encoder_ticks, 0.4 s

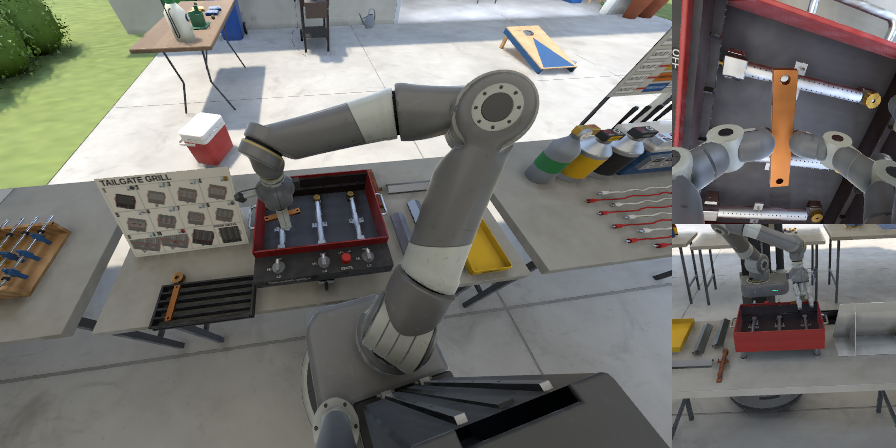R joints 47 43 95 121 -76 78 44, 473 190 211, 15 4 -99, 98 9 15, 10, tips 0 -19 158, 30 96 176, 0 14 161, -30 94 176. Torso joints 655. Base. Head -15 55. Camera 9 138 774, 55 -15 -82, -26 -97 0
2586,2538,3132,3428,1185,2933,2551,10,0,-19,158,30,96,176,0,14,161,-30,94,176,655,0,0,2048,1877,2674

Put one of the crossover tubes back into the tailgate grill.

2602,2556,3060,3438,1150,2894,2652,0,0,-14,155,30,96,176,0,3,155,-30,94,176,656,0,0,2048,1875,2673
